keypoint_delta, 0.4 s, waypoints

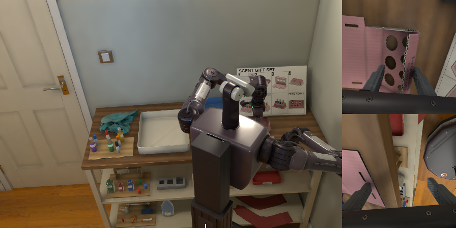R 408 1442 1345, -43 85 31, 0 34 -94, 110. L 388 1378 1580, 0 100 1, 0 -1 100, 55. Base. Camera 1440, -5 63 78, 100 9 0

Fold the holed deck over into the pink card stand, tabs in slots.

R501509504503513487501497491 L502531518501501490500498499 B500500500
